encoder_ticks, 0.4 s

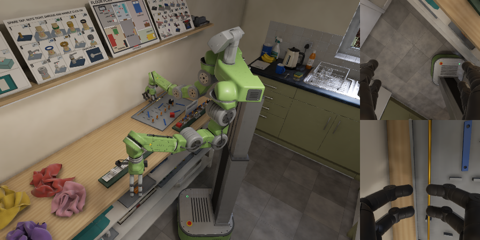R joints 47 30 22 46 150 104 -46, 496 -628 937, 17 -11 -98, -82 54 -21, 17, tips 18 -17 131, 18 17 131, -18 17 131, -18 -16 131. L joints 29 2 95 21 73 -162 133, 476 417 1150, 0 1 -100, 0 -100 -1, 126, tips 18 74 147, 18 -74 147, -18 -74 147, -18 74 147. Torso joints 816. Base. Camera 353 1147 2068, -6 -80 -60, -100 4 5
2581,2386,2302,2567,3758,3227,1526,17,18,-17,131,18,17,131,-18,17,131,-18,-16,131,2383,2073,3124,2286,2875,202,3564,126,18,74,147,18,-74,147,-18,-74,147,-18,74,147,816,0,0,2048

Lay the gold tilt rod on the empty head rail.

2574,2385,2303,2568,3752,3229,1532,18,18,-17,131,18,17,131,-18,17,131,-18,-17,131,2385,2091,3099,2288,2871,206,3558,126,18,74,147,18,-74,147,-18,-74,147,-18,74,147,816,-38,-43,2048
